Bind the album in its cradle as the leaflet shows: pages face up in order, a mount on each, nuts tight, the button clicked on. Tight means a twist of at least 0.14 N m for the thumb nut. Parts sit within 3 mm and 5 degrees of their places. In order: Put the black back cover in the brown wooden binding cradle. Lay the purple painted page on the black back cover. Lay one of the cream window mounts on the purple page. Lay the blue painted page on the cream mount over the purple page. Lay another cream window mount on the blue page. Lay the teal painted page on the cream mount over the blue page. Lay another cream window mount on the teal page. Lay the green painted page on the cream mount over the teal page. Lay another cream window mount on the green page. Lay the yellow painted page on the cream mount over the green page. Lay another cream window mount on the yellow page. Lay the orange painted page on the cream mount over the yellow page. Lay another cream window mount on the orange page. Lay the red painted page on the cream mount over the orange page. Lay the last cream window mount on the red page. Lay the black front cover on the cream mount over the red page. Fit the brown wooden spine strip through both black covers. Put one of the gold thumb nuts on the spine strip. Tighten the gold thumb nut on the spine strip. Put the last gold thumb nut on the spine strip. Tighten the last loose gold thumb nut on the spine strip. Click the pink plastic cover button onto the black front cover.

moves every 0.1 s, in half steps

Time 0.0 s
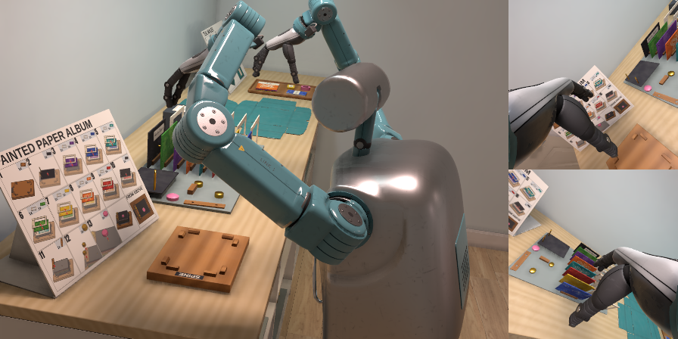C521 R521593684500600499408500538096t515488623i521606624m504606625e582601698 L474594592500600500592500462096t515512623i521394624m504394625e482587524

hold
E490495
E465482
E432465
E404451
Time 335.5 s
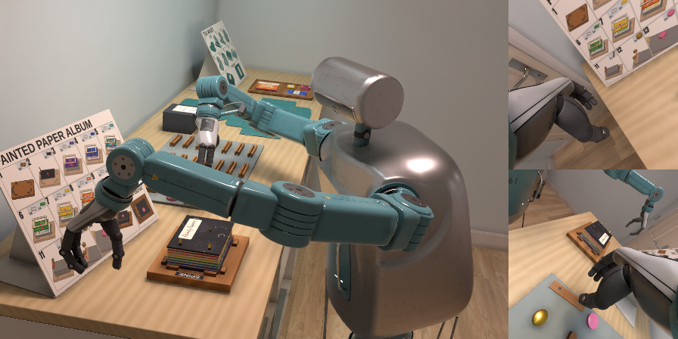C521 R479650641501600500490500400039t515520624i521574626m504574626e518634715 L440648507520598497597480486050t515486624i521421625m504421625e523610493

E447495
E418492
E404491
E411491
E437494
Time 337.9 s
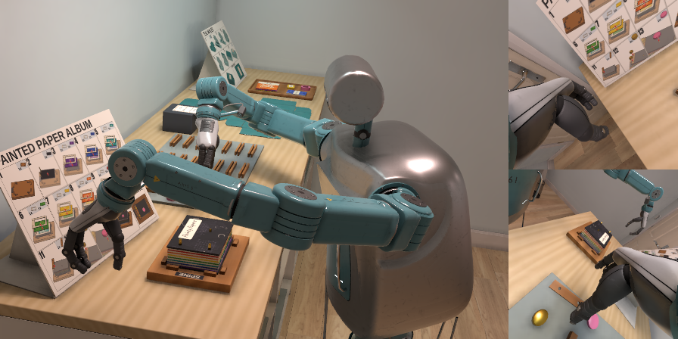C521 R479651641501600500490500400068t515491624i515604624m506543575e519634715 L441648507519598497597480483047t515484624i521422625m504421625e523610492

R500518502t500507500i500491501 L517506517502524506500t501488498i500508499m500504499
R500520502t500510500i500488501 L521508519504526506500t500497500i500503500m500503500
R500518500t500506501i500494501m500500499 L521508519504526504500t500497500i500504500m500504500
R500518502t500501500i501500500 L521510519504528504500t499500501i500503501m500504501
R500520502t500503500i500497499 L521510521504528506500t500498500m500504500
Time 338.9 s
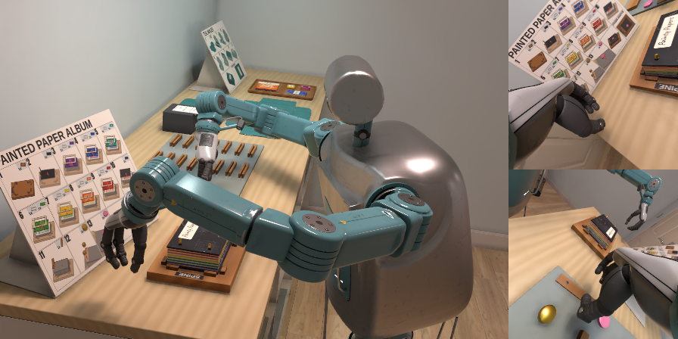C521 R479661642501600500490500400029t516516608i516576608m506543574e522636717 L452654518507600497576493435022t516471623i521435625m504432625e531618481

R500520502t500504499i500499500 L521522521504528506500t499500501i500502501m500504501
R500518502t500501499i500499500 L521530521504528504500i500504500m500504500
R500520500t500503499i500497499 L521536523504528504500i500504500m500505500
R500518500i501495499 L521538521504526504500t500496500i500503500m500505500
R500514500 L521536519504522504500t500496500i500503500m500505500
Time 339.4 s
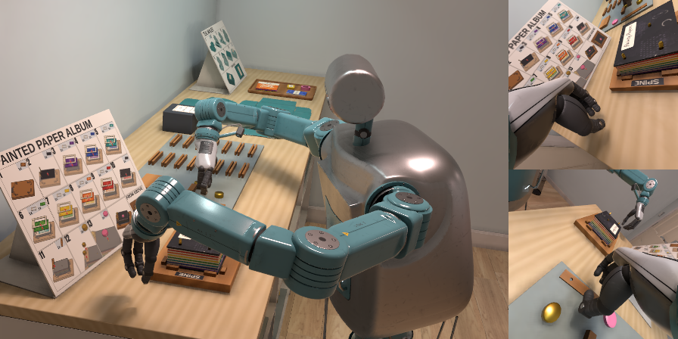C521 R479666642501600500490500400021t516521607i517571608m506543574e524637718 L457661523502600499559498419016t515470624i521439625m505438625e533623478

R500512498t500502500i500499500 L515530515502516504500t500496500
R500510498t501505498i501495498m500500499 L511522511502512502500t500494499i500505499m500502499
Rt500499500i499500500m500501500 L506512506502508502500t500501500i501500500m499500500
Rt501500500i500499500 Lt500501500i500499500
Rt500499501i499502501m500500501 Lt500501501
hold
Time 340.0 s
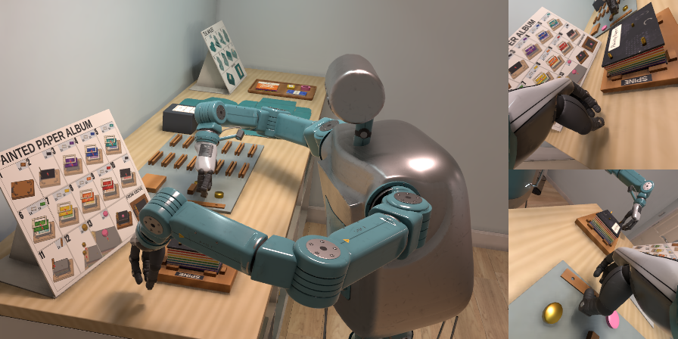C521 R479668642501600500490500400017t517524606i517569607m506544574e524637718 L459666526500600501551501414011t515466624i521441625m504441625e534627477

hold
R500504500t500501500
R500508502i500499500
R498514502t500502500i500498500
R498518500t500501500i500499500
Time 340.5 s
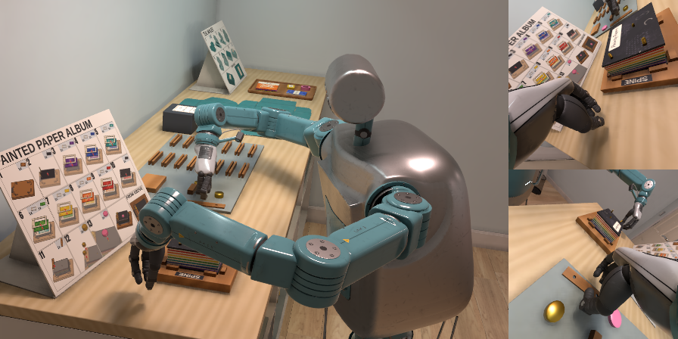C521 R479670642501600500490500400016t517525606i517568608m506543574e524638718 L459666526500600501551501414010t515466625i521441625m504441625e534627477

R498520500t500502500i500499500
R498520502t500501500
R498516502
R500510500
R500506500
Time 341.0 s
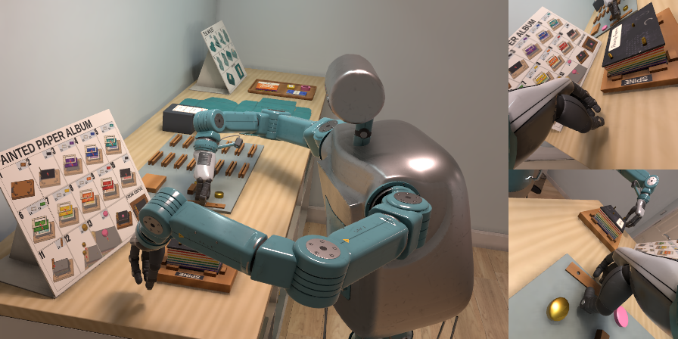C521 R479674642501600500490500400014t517527606i517568608m506543574e525639719 L459666526500600501551501414010t515466625i521441625m504441625e534627477

R500502500
hold
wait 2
R500502500
hold
R500502500
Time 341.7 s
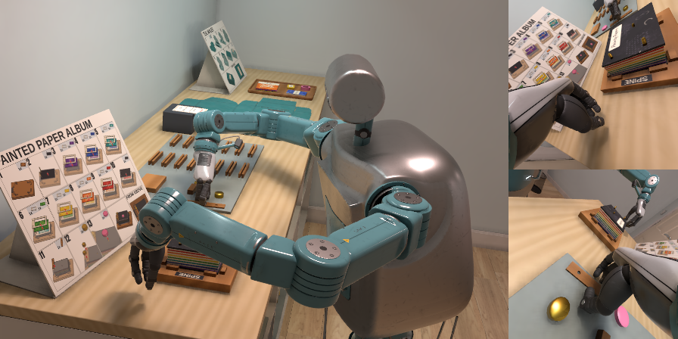C521 R479674642501600500490500400014t517527606i517568608m506543574e525639719 L459666526500600501551501414010t515466625i521441625m504441625e534627477

R500504500
hold
R500502500
R500502500
R500504500
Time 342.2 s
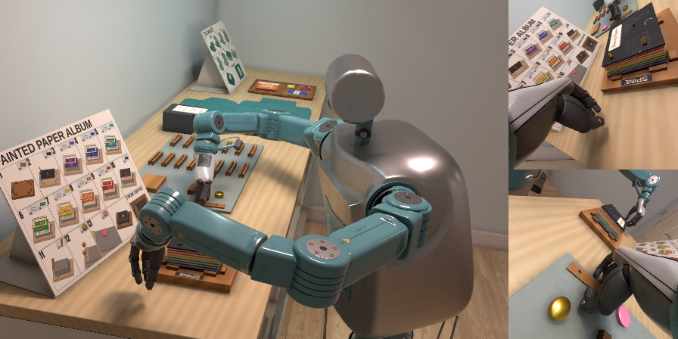C521 R479675642501600500490500400014t517527606i517568608m506543574e525639719 L459666526500600501551501414010t515466625i521441625m504441625e534627477

hold
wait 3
R500502500
hold
R500502500
R500502500
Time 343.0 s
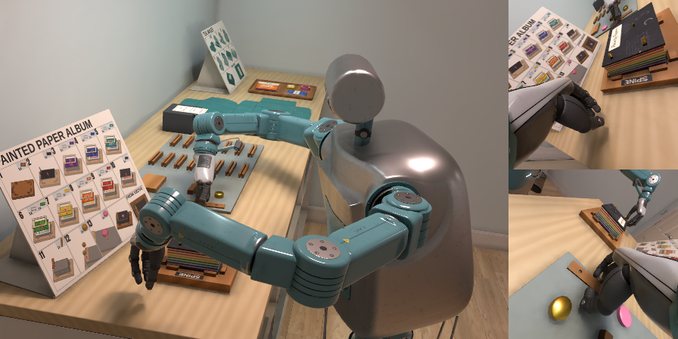C521 R479676642501600500490500400014t517527606i517568608m506543574e525639719 L459666526500600501551501414010t515466625i521441625m504441625e534627477

R500504500
hold
R500504500
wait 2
Rt500503500i500497501
Rt500504500i500496501
hold
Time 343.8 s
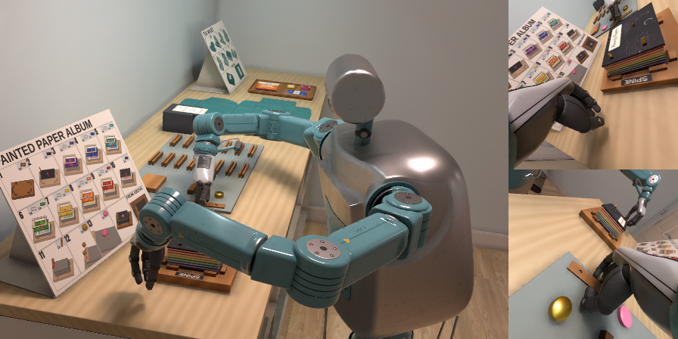C521 R479676642501600500490500400010t517529606i518565607m506543574e525639719 L460666526500600501551501414010t515466625i521441625m504441625e534627477

Rt501503500i501495500
Ri501495500
Rt500498500i500499500
Rt500500499i500498499m500500499
R500500500t500502499m500500497
R500498502t500503499i500497499
R500494502t500503499m500500497
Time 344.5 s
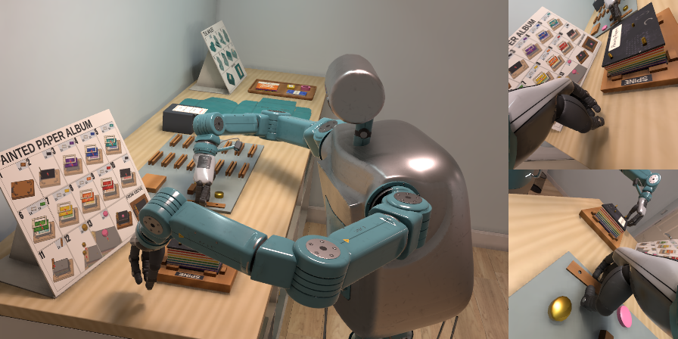C521 R479676642501600500490500400009t518530606i518563607m506543572e525639719 L459666526500600501551501414010t515466625i521441625m504441625e534627477

R500490500t500503499i500496499m500500497
R500488500i501496499m500500497
R500486500m500500497
R500486500
R500486500m500500497
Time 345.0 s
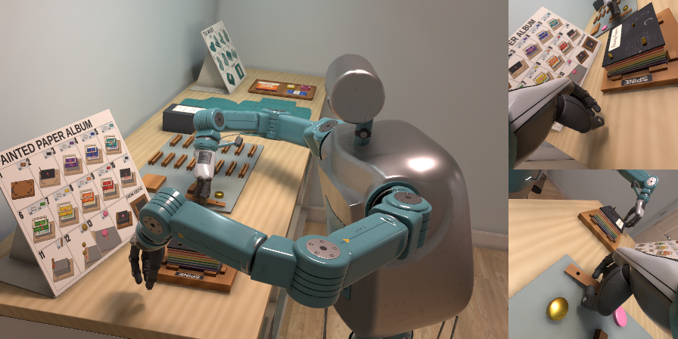C521 R479673642501600500490500400008t518530607i518562608m506543568e525639719 L459666526500600501551501414010t515466625i521441625m504441625e534627477

R500488500
R500492500
R500496500m500501498
hold
hold
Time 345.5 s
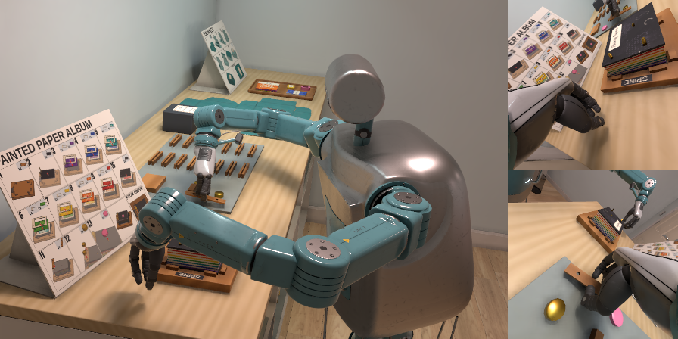C521 R479671642501600500490500400008t518530607i518563608m506544564e525638718 L459666526500600501551501414010t515466625i521441625m504441625e534627477

R502488494
R501474488
R503458482500500498500
R503448476500502498500
R502450468500502498500
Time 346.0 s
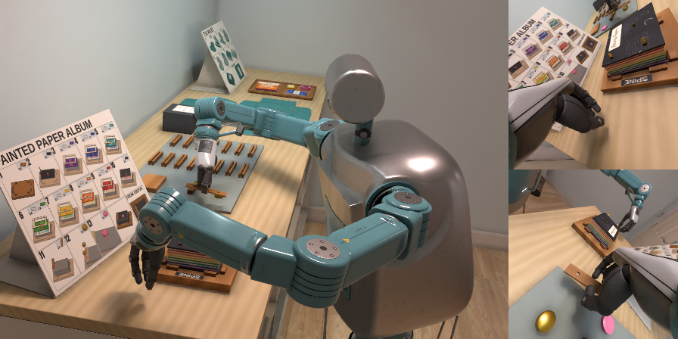C521 R479662638502600500490500401008t518530607i518563608m506544564e520638716 L459666526500600501551501414010t515466625i521441625m504441625e534627477

R502460460500502498500
R501468450500502496500
R501476444
R500480440500502498500
R500482438500502498500
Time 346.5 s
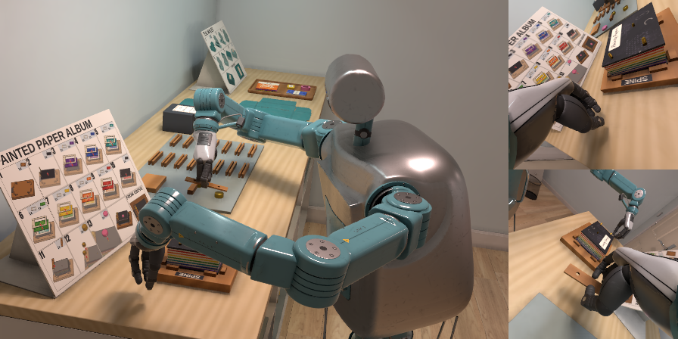C521 R480654625504600500488500401008t518530607i518563608m506544564e509637706 L459666526500600500551501414010t515466625i521441625m504441625e534627477

R500480438498502496500e459490456
R500482438498502496500
R500484438
R502488438500502498500
R500490438500502496500
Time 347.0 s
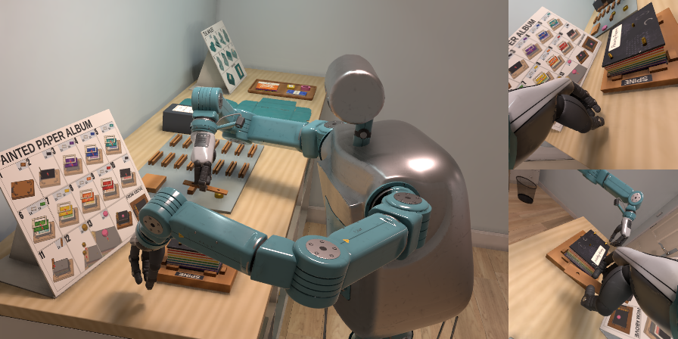C521 R480650608507600499486500401008t518530607i518563608m506544564e498635693 L459666526500600500551501414010t515466625i521441625m504441625e534627477

R500492438498502498500
R500496438498502498500
R500498438498502498500
R500500436498502498500
R500502436500502498500
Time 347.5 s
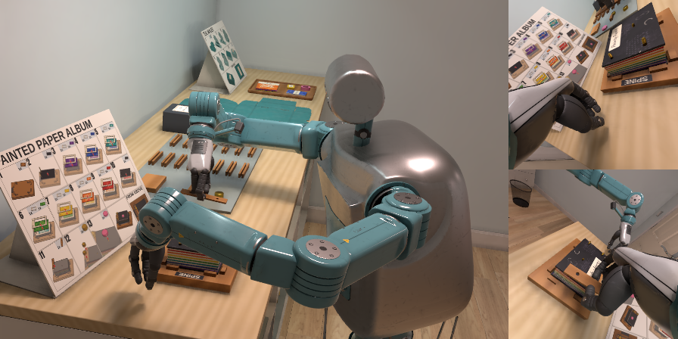C521 R480649591510599498485500401008t518530607i518563608m506544564e491634678 L459666526500600500551501414010t515466625i521441625m504441625e534627477

R500502436500502496500
R498502436
R498504436498502498500e489490449
R498504436498502498500
R500504438500502498500
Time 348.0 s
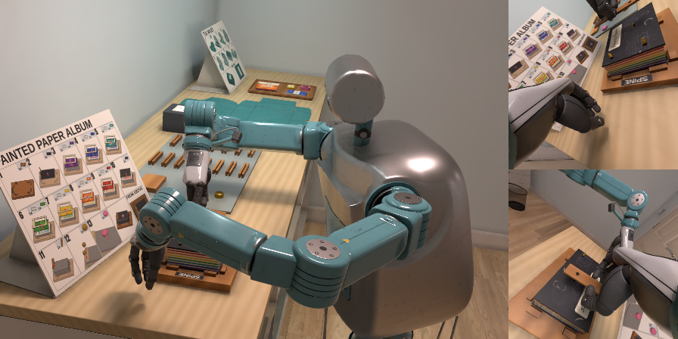C521 R480649575513599498483500401008t518530607i518563608m506544564e488632663 L459666526500600500551501414010t515466625i521441625m504441625e534627477

R500504436500502498500
R500508436498502498500
R498512440498502498500
R497516448
R497518454
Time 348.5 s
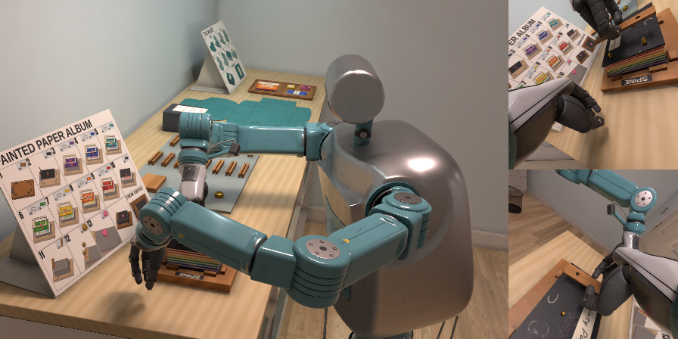C521 R480652558515599498482501402008t518530607i518563608m506544564e487632648 L459666526500600500551501414010t515466625i521441625m504441625e534627477

R496516466498502500500
R497512478
R499506490
R500502496500500500500
R500500500
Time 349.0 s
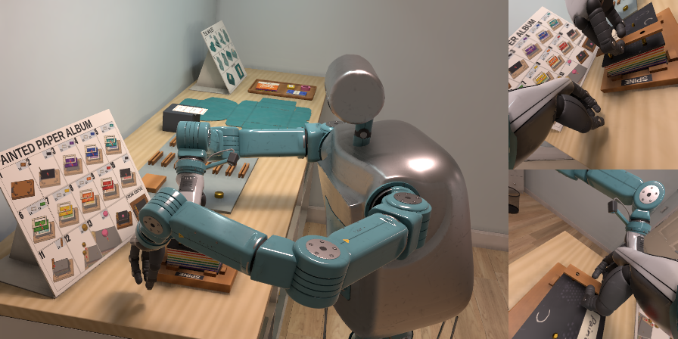C521 R479655552515599497481500402008t518530607i518563608m506544564e488633644 L459666526500600501551501414010t515466625i521441625m504441625e534627477

hold
hold
hold
R500502500500500498500
R498506498500498496500
R498506498500498496500
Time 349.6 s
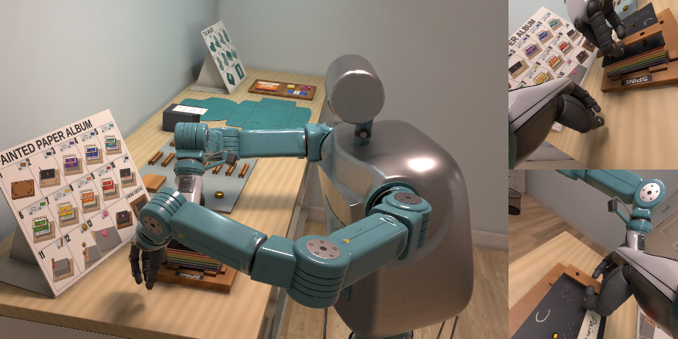C521 R479656552517598497482500402008t518530607i518563608m506544564e488633644 L459666526500600501551501414010t515466625i521441625m504441625e534627477

R500506500
R500506500500500498500
R498506500
R500506500500500498500
R500506500
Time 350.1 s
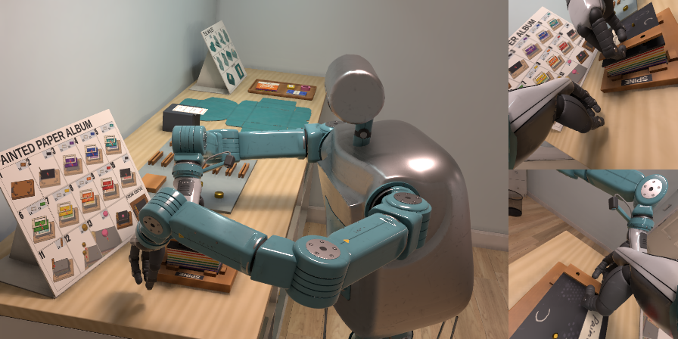C521 R479657552519598497482501402008t518530607i518563608m506544564e488634643 L459666526500600501551501414010t515466625i521441625m504441625e534627477

R500506500
hold
R500504500
hold
hold
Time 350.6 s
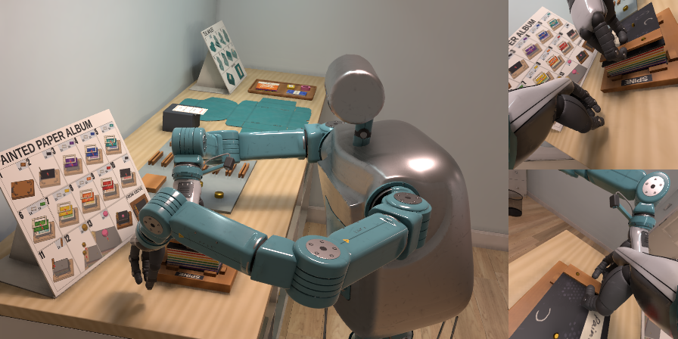C521 R479658552519598497482501402008t518530607i518563608m506544564e488635643 L459666526500600501551501414010t515466625i521441625m504441625e534627477

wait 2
R500502500
R500504500
R500506500
hold
R500504500
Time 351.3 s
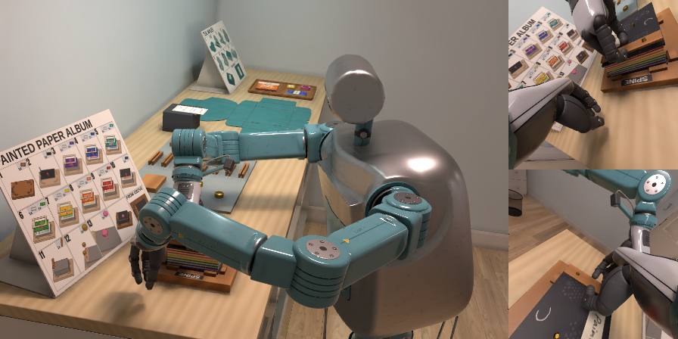C521 R479659552519598497482501402008t518530607i518563608m506544564e488636644 L459666526500600501551501414010t515466625i521441625m504441625e534627477

R500504500
R500500500
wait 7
R500502500
R500504500
R502504500
hold
hold
R500500500
hold
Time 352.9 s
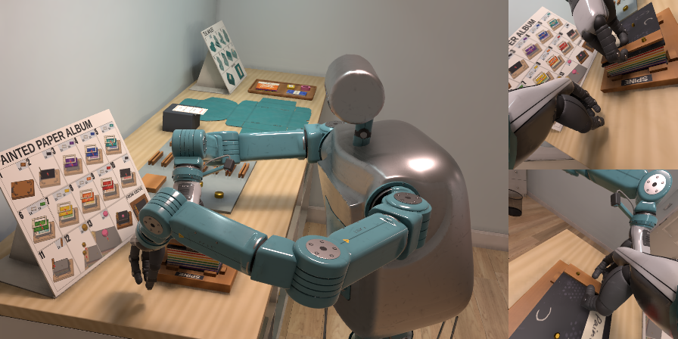C521 R479659552519598497482501402008t518530607i518563608m506544564e488636644 L459666526500600501551501414010t515466625i521441625m504441625e534627477

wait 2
Rt501502499
Rt500501499i500498499
Rt500499500i500501500
hold
Rt500498500i500502500
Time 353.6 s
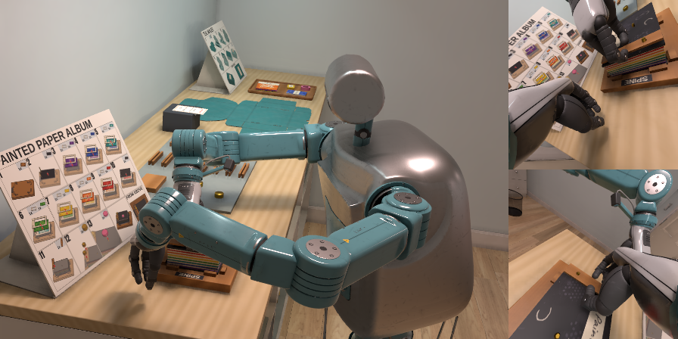C521 R479659552519598497482501402009t518530606i518563608m506544564e488636644 L459666526500600501551501414010t515466625i521441625m504441625e534627477

Rt500497500i500504500m500500501
Rt499495500i499506500m500499505
Rm500500506
Rm500500506
Rm500500505
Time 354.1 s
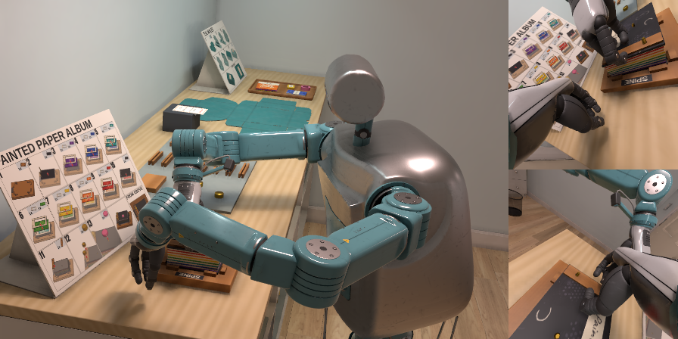C521 R479659552519598497482501402017t517525606i517569608m506544569e488636644 L459666526500600501551501414010t515466625i521441625m504441625e534627477

Rm500500504
hold
hold
R498482500t500499500m500500501
R496464508t500497500i499502500
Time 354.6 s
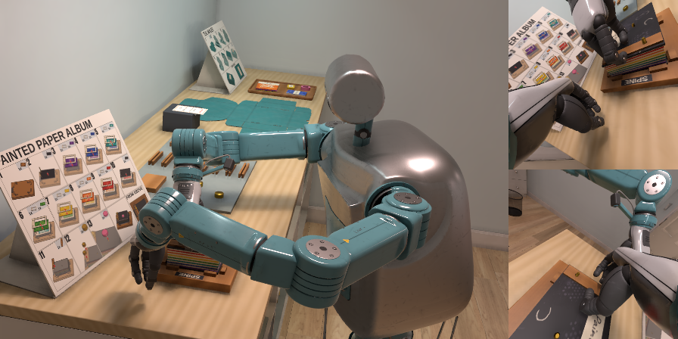C521 R479658552519598497482501402018t517524606i517570608m506544574e488635643 L459666526500600501551501414010t515466625i521441625m504441625e534627477

R500458536500506502500i499503500
R504466568500512504500
R507472588502514504500t500497500i500504499
R510478596502516504500i500502499
R512482597502516504500t499495500i499504499
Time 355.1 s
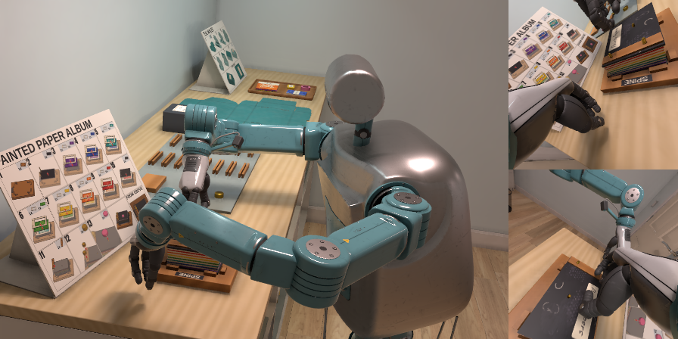C521 R480649570515599496472500404024t517520606i517574607m506544574e487632660 L459666526500600501551501414010t515466625i521441625m504441625e534627477

R512486599504516504500t499498500e516492593
R510490600504516504500t499495502i499505502
R510492598504516504500t500498501i500503501
R510496598504516502500t499495504i499504505
R510498600502516502500t499496504i499503504
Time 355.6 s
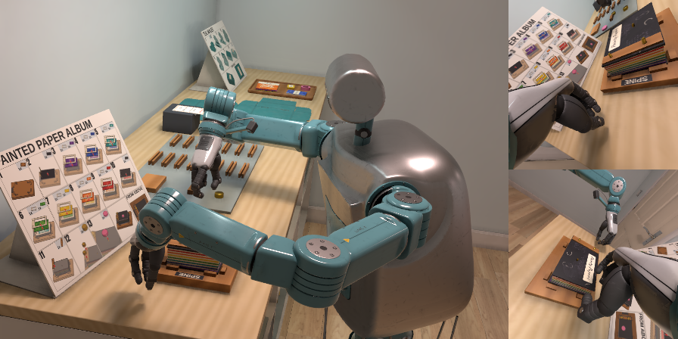C521 R483646596510599496457501410032t516515608i516579609m506544574e494631684 L459666526500600501551501414010t515466625i521441625m504441625e534627477

R510500600502516504500t499496505i499504506
R510500600504516504500t500497504
R510504600504518504500t500497505i500504505
R510508600504518504500t500498503i500502503e575492586
R510508598504516504500t500497506i500503506
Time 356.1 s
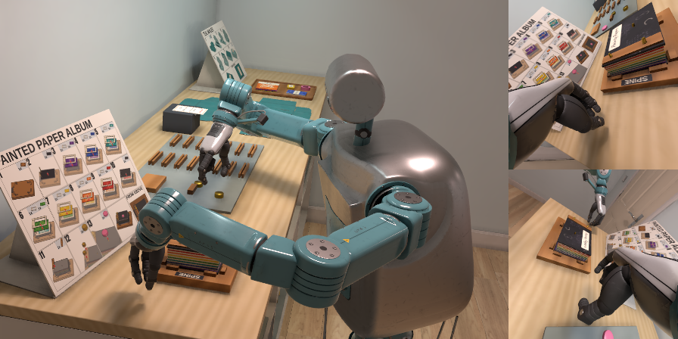C521 R485647623505600497443501418041t515509616i515586617m506544574e510631708 L459666526500600501551501414010t515466625i521441625m504441625e534627477

R510508598502516504500t500498504i500501503
R510512598502516504500t500496507i500504507
R510516596504514504500t501498503i501501502
R509524586504512502500t499495504i501505504
R508528572502510502500t500499502i500501502
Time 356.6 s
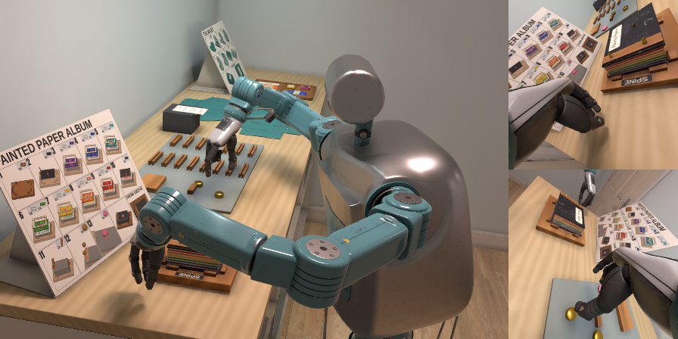C521 R488651649501600499432500426047t515505623i515589624m506544574e539627726 L459666526500600501551501414010t515466625i521441625m504441625e534627477

R505524554t501495502i500505502
R504518536500504500500t501496500i500502500
R501510518t500497500
hold
hold
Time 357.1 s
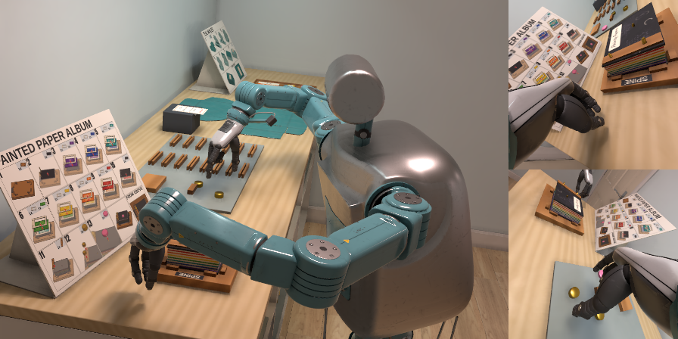C521 R489655657500600499430500429054t515500624i515594625m506544574e551623729 L459666526500600501551501414010t515466625i521441625m504441625e534627477

hold
Rt500499500i500501500
Rt500497500i500504500
Rt500493500i500508500
Rt500490499i500509499
Rt500491499i500507499
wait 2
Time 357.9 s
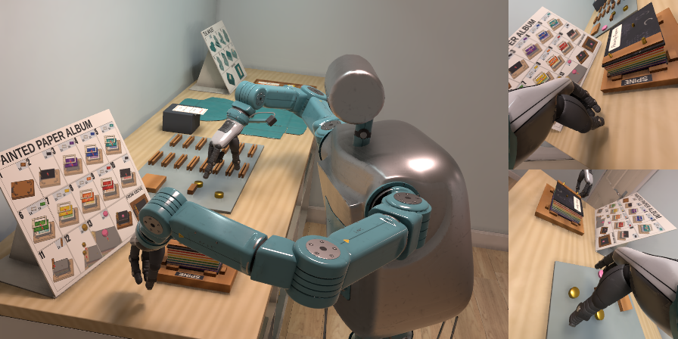C521 R489655657500600499430500429071t515488623i515604624m506544574e551623729 L459666526500600501551501414010t515466625i521441625m504441625e534627477

hold
hold
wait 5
R500508500500496500500t500504502i500497501
R498516500500490500500
R498526500500486500500t500508502i500493502m500500498
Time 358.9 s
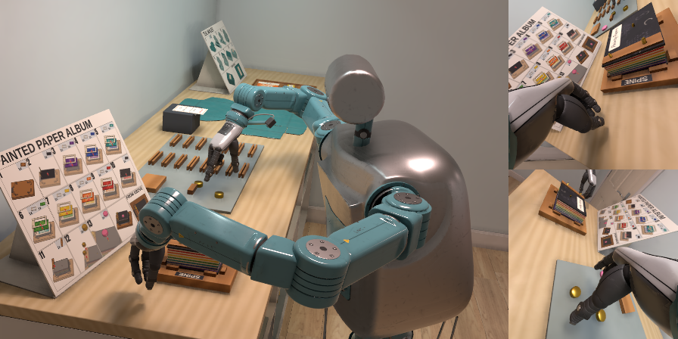C521 R488657657501600499433500425066t515491624i515601625m506544574e551623729 L459666526500600501551501414010t515466625i521441625m504441625e534627477

R498532498500484500500t500505500i500496500m500499500
R498536498500482500500t500509500i500491500
R496534500500484502500t500510499i500491499m500500501
R498532500500490500500t500511500i500490500
R500528500t500512500i500489500
